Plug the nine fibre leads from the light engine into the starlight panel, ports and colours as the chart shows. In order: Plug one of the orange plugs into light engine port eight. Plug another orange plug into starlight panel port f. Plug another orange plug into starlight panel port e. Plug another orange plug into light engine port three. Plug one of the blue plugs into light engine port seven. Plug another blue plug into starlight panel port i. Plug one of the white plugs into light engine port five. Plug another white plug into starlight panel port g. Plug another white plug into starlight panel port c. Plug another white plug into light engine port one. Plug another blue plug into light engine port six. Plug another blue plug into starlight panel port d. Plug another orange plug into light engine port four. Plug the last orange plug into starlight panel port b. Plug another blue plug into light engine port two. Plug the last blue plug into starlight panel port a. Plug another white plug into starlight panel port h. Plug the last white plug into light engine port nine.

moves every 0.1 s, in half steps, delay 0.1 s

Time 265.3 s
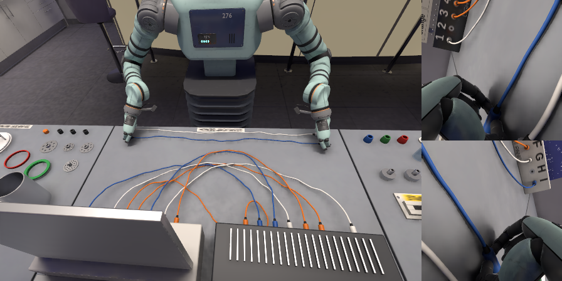C548 R404656397458591503492499400003t515528590i515549591m506537554e397619488 L599656377542590494515500599003t515473590i516451591m506463553e613617471

R500478498500494500500 L496478500500504500500
R500470498500494502500t501507498i502493497 L498470500500506500500t500493498i501507497
R500468498502494502500t500504499i500496498 L498468498502506500500t500497499i498504498
R502468496502492500500 L498468496502508498500i498504498
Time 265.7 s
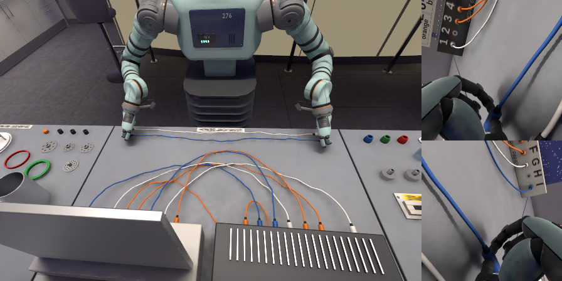C548 R404650397457590501496500400003t515528590i517549591m506538553e395617487 L598650377542590493518499598003t514472590i516451592m506463553e615615470

R504470496500490500500 L497468494500510498500
R505470493502488502500 L495468494500510500500t501496498
R509470491502488502500 L493468495502512500500
R513468489502486500500 L493470493502514498500
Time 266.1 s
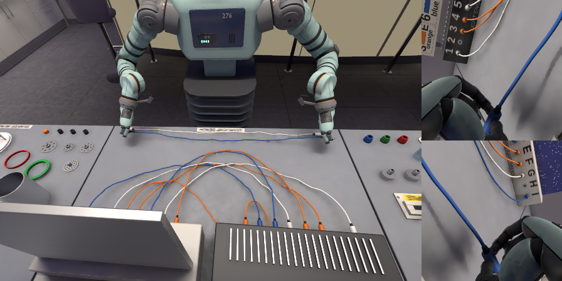C548 R405644395456590499505501400003t515528590i515549591m506538553e392615485 L597644376542590490527498596004t515473590i515451592m506463553e619611467

R519466486502484500500 L495468490502516498500
R522466484502480502500 L493468487502518498500
R528468479504478502500 L490468483502520498500
R534468475504478502500 L490466479502522498500
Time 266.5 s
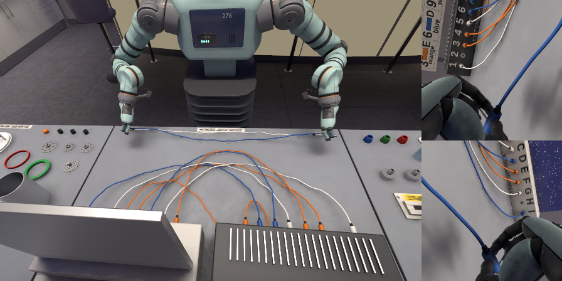C548 R410637391456590494520503402003t515528590i515549591m506538553e388614478 L595637373542589485540496592003t515473590i515451592m506463553e624606462

R535466472502476502500 L490466477502524498500
R541468470502474500500 L489466475502526498500
R545468467504472502500 L489466473502526498500
R547470465504472502500t502505498i501495498 L487466471502526498500
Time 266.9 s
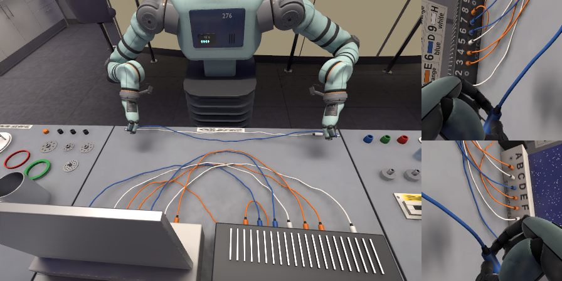C548 R420630384456589488539506408003t515528590i515549591m506538553e386613464 L593630367541589479557494582003t515473590i515451592m506463553e629598455

R549472463504470502500t501507497i501494497 L485468471502528498500
R550470461504470502500t501505498i501495498 L487470469502530498500
R550470459504470500500t501507497i501494497 L489470467504528498500
R548474459504472500500t501508497i501493496 L487472467502528498500t501495498i501505497
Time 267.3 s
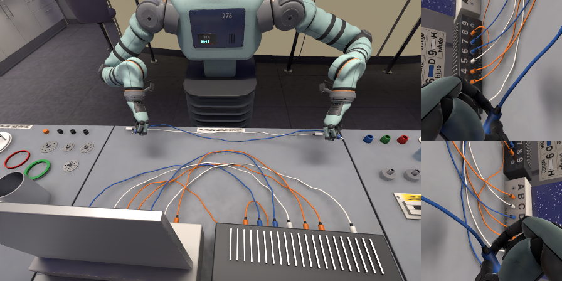C548 R431624375458589481558510419003t515528590i516549591m506538553e387611448 L590624359537588472573490568003t515473590i515451592m506463553e632590445

R546478459504472502500t501509496i501492495 L487476467502528498500t501496499i501504498
R544478461502472502500t501509496i501491495 L489478469502526500500t501495498i501505497
R543478464502474500500t501510496i502490495 L489480471502524500500t500494498i501506497
R540480462502476500500 L487484471502522498500t500493497i501507496
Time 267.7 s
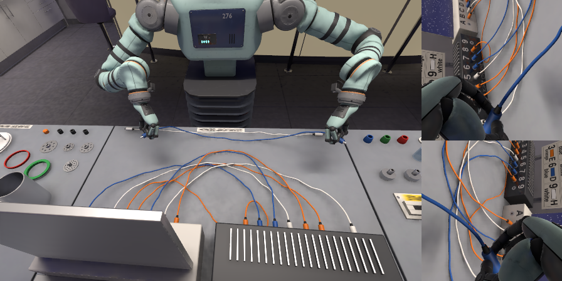C548 R442620365461589475574513434003t515528590i515549591m506538553e390608433 L587620351532589467585488551003t515473590i515451591m506463553e632586437

R536482462502478500500 L487486469502520498500t501492497i502508496
R532484461502480500500 L489486467500520498500t501491496i502509495
R534486460502480500500t501509496i501491495e532496457 L489486467500520498500t501490496
R534486462502480500500 L487486467502520498500t501489495i501510494
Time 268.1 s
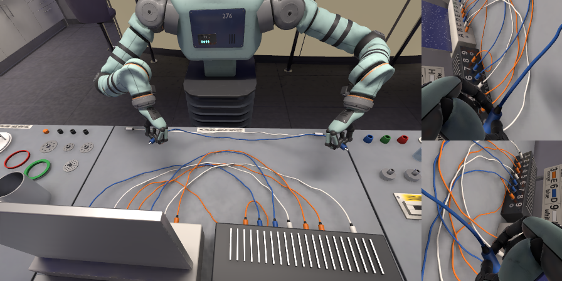C548 R450617356465589471583515447003t515528590i515549591m506538553e396605422 L585617343528588463592486537003t515472590i516451591m506463553e630586428

R532488463502480502500i502490494 L487486467502518498500
R530490461502480502500 L489486467500518498500e478510460
R530488459500482500500 L491488467500516498500
R530488459500484500500 L488488465500516498500
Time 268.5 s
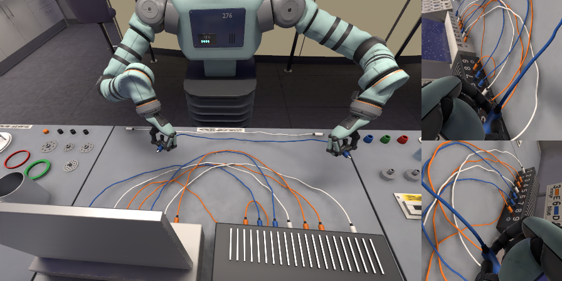C548 R458615346469589468590518460003t515528590i515549591m506538553e403603413 L582615335525588460596484524003t515472590i515451591m506463553e625587419

R530488461500484500500 L488488465502516500500
R528490461500484500500 L489488467502514498500
R526492463502486500500 L489490467500512498500
R525492465502486502500 L491490467500512498500
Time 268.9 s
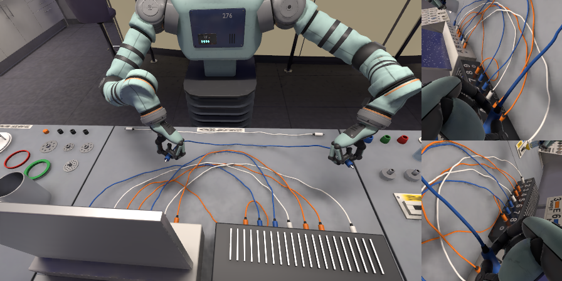C548 R465614337472590466594519472003t515528590i515549591m506538553e410599405 L580614327521589459598483513003t515472590i515451591m506463553e620586410

R523492466500488502500 L491492469500512498500
R521492468500490500500 L491492471500512498500
R521494468500488500500e536492476 L491494473500510500500
R519494468500490500500 L489494475500508500500
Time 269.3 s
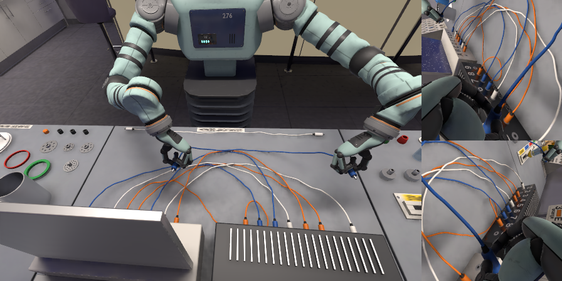C548 R470613328474590465596520481003t515528590i515549591m506538553e418596399 L578613319517589458598482503003t515472590i515451591m506463553e614586403

R517494470500492500500 L492494477500508498500t501491497i502510495
R516496474498492500500 L492494479498508498500t500494498i501507497
R514498480498492500500 L494496481498508498500t500495498i501506497
R509496489500494500500 L495496488t500496498i501505497
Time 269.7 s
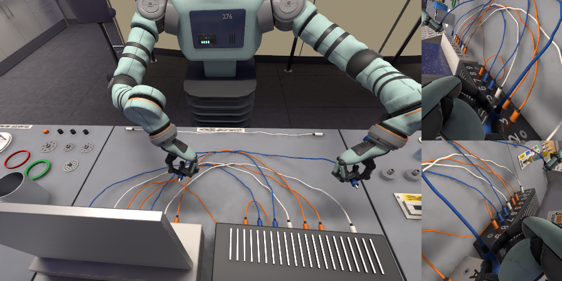C548 R474613322476590464597520487003t515528590i515549591m506538553e424593395 L577613314515589457598482497003t515472590i515451592m506463553e610585398

hold
R498496502t501507497i502492496 L498496502
Rt500503499i501495498
hold
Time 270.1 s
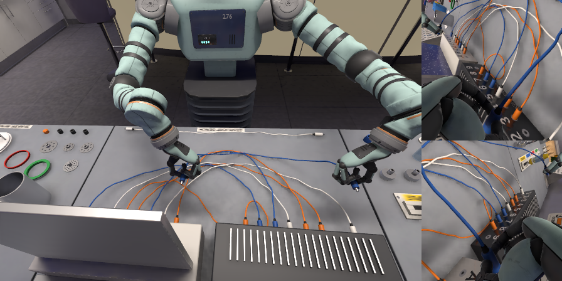C548 R475613321477590464597520488003t515528590i516549591m506538553e425592395 L577613313515589457598481497003t515473590i516451591m506463553e609585397

hold
hold
R496496504 L496496504
hold
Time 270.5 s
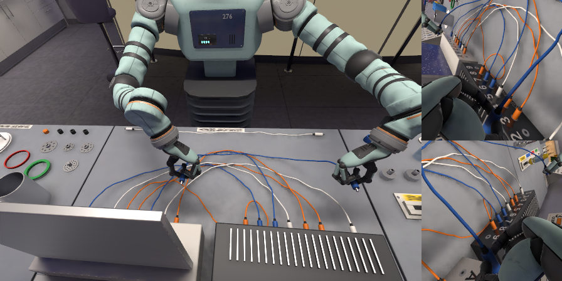C548 R475613321477590464597520488004t515527591i515549592m506538553e425592395 L577613313515589457598481497003t515473590i516451591m506463553e609585397

R496496504
hold
hold
R498498502
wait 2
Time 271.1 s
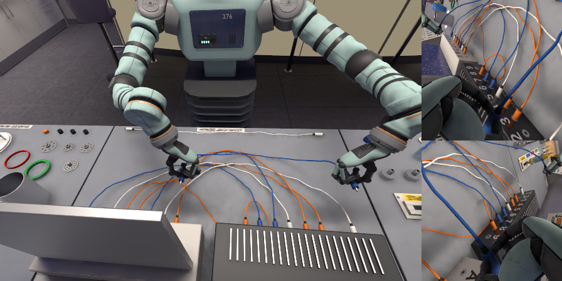C548 R474613321477590464597520488004t515527591i515549592m506538553e425592395 L577613313515589457598481497003t515473590i516451591m506463553e609585397

R498504502 L500502502
R498518502e493510495 L500516502502500500500e497516494
R498534502e485524489 L498534502e501532492
R498546500e483536490 L498546500e505544493
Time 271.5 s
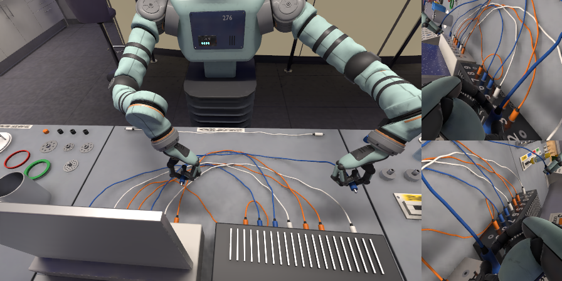C548 R474618322477590464597520488004t515527591i515549592m506538553e423595394 L577618313515589458598481497003t515473590i516451591m506463553e609589397

R498548498e483536490 L498548500e506546495
R498544500e485536489 L498544502e506544495
R496538504e487536489 L498536504e507540493
R498532504e489536487 L498532504e507536493
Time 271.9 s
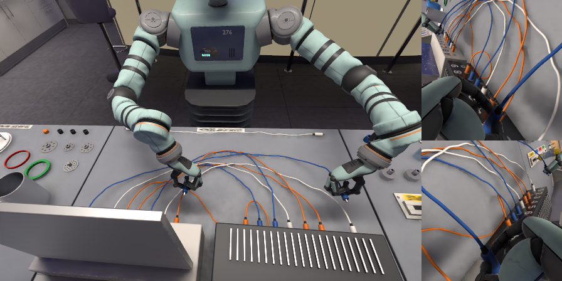C548 R474629321477590464597520488004t515527591i515549592m506538553e419604392 L577629313516589458598481497003t515473590i516452591m506463553e612598396

R498534504502500500500e489534487 L498534504e507538493
R498534502e487534487 L498534502e507538493
R498534502e484532485 L498532502e507538493
R498526504e480526484 L498524504e509534493
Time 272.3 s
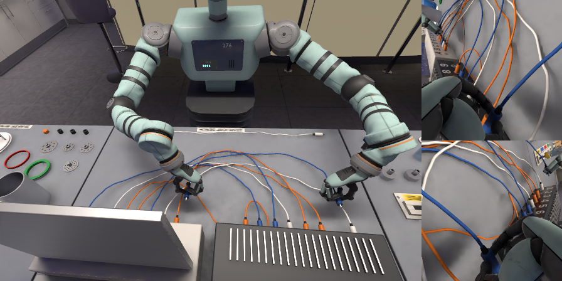C548 R474638321477590464597521488004t515527591i515549592m506538553e415611390 L577637313516589458598481497003t515473590i516452591m506463553e614607396

R498510504498500498500e482514484 L498510504e509522493
R498496504
L498492504
hold
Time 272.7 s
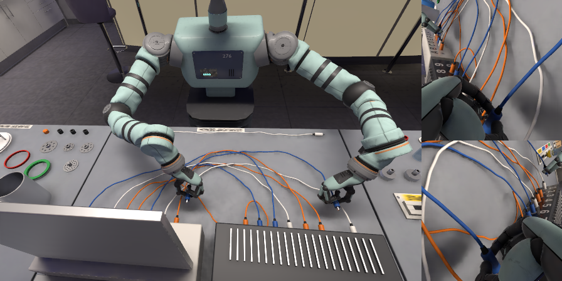C548 R474639321477590463597520488004t515527591i515549591m506538553e412613388 L577639313516589457598481497003t515473590i516452591m506463553e616609395

hold
hold
hold
R501506494502500500500 L497506494502500500500
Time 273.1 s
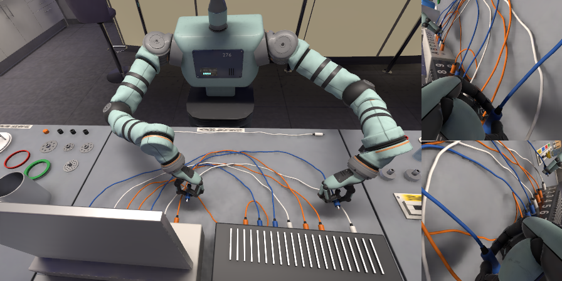C548 R474639321477590464597520488004t515527591i515549591m506538553e412613388 L577639313515589457598481497003t515473590i516452591m506463553e616609395

R505514485504500502500 L495512486504502500500
R504518479506500501500 L492514481506502499500
R504518476506498499500t501506497i501495497 L494516479508500499500t501494498
R503514474506498499500t501507497i501494497 L494516477508502497500
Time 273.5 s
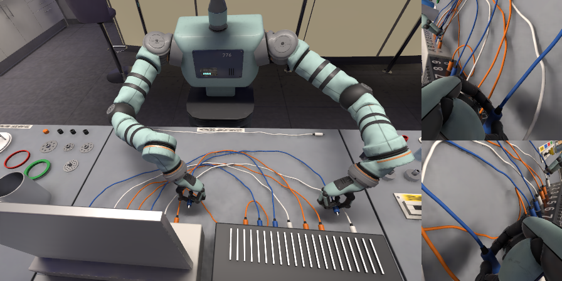C548 R476643316477592468597521490004t515527591i515549591m506538553e418613386 L576643309515591462598482495003t515473590i516452591m506463553e611610390

R503512474506500499500t501508496i501493496 L491514473506502497500t501495499
R501510472504500500500t501509496i501492496 L491512473504500500500t501494498i500506497
R499506472502500500500t501510495i502491495 L493508475504500500500t502493497
R500504478 L496504476t501491496i501508496
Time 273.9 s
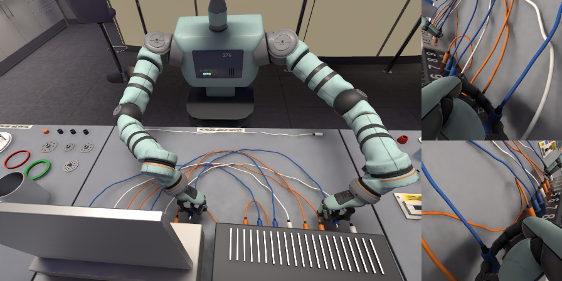C548 R476646310477593472597521491003t515528590i515549591m506538553e425611383 L575646302515593466598481493003t515473591i515452591m506463553e603609383

R500502484500500500500t501511495i502490494 L496502482t501490496
R497500492 L497498492t500489495i502510495
R498498500t501507497i500492496 L496496498t500493497i501507497
Rt501504499i501495498 Lt500495498i501505498
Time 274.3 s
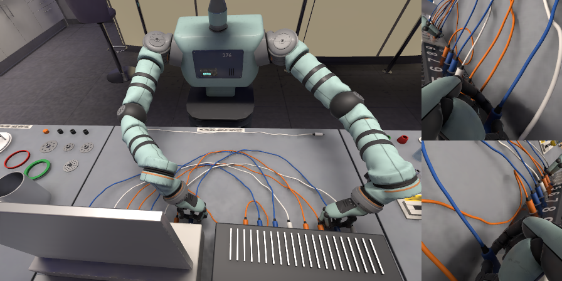C548 R476647307477593472597521491003t515528590i515549591m506538553e428610382 L575647299515593466598481493003t515472590i515451591m506463553e600609381

hold
Lt500494497i501506497
Rt500505498 L498494502502500498500t500493497i501507497
L498492502502502498500
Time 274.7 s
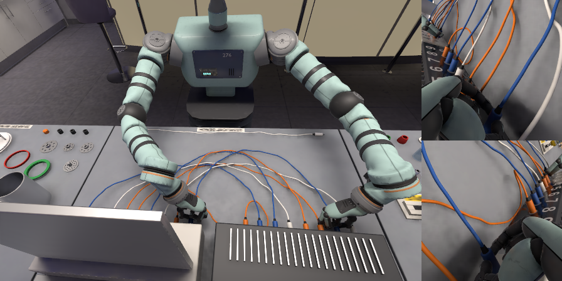C548 R476647307477593472597521491003t515527591i516549592m506538553e428610382 L575647299516593467598481493003t515473590i515451592m506463553e600608381

hold
L498492502500502500500
L498492500
L498496500
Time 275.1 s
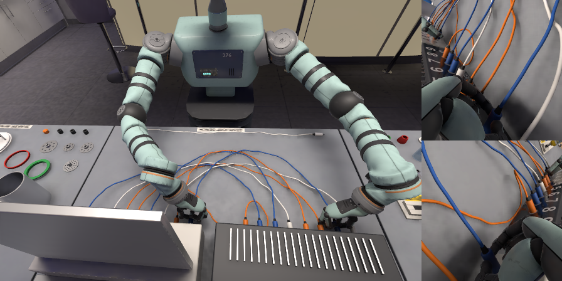C548 R476647307477593472597521491003t515527591i516549592m506538553e428610382 L575646299515593467598481491003t515473590i515451592m506463553e599608380

L498498500
L496496498
L496496498t501492496i501507495
L498498498t502490496i502509495
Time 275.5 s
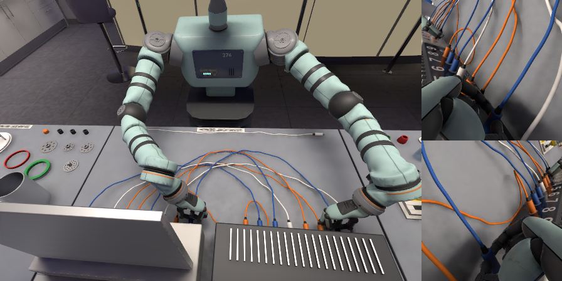C548 R476647307477593472597521491003t515527591i516549592m506538553e428610382 L574646298515593467598481491003t515473590i515452592m506463553e598607379

L498498498t501489495i502510494
L498498498t502488494i503512493
L498498498t502486493i503513492
Lt502485492i503514491
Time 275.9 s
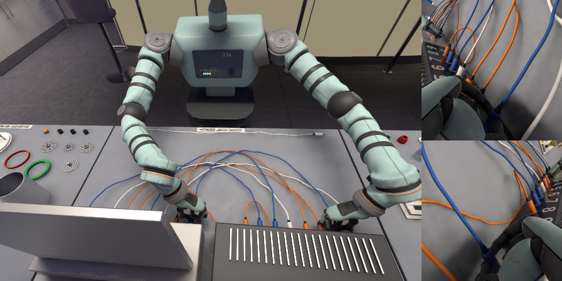C548 R476647307477593472597521491003t515527591i516549592m506538553e428610382 L574646297515593467598481491002t515472590i515452592m506463553e597607378

hold
hold
hold
L500496500
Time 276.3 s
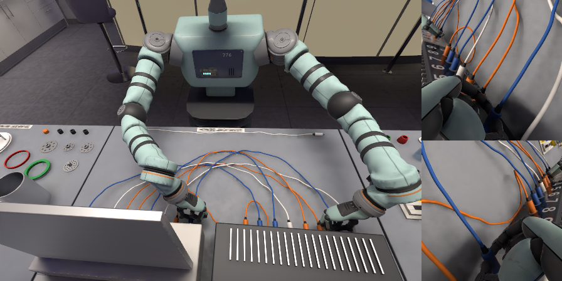C548 R476647307477593472597521491003t515527591i516549592m506538553e428610382 L574646297515593467598481491002t515472590i516452592m506463553e597607378

L500496498
L498496496
hold
L498498496
